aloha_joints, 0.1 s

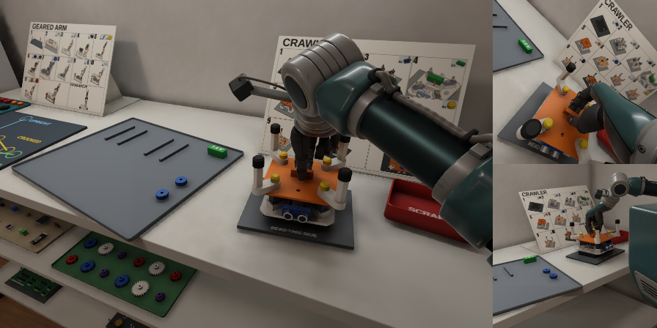R joints 95 37 -80 106 72 -74 44, 556 -2 94, 0 1 -100, 89 46 0, 5, tips 15 37 124, 23 57 125, 6 57 125, -10 35 64, -21 39 56. Torso joints 548. Camera 171 -230 377, 62 59 -53, 68 -73 -1
[1.655, 0.639, -1.398, 1.851, 1.257, -1.284, 0.771, 0.05, 0.015, 0.037, 0.124, 0.023, 0.057, 0.125, 0.006, 0.057, 0.125, -0.010, 0.035, 0.064, -0.021, 0.039, 0.056, 0.548]

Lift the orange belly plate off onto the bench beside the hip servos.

[1.673, 0.635, -1.384, 1.841, 1.280, -1.303, 0.761, 0.00, 0.017, 0.057, 0.116, 0.022, 0.049, 0.122, 0.005, 0.048, 0.121, -0.010, 0.035, 0.064, -0.021, 0.039, 0.056, 0.548]
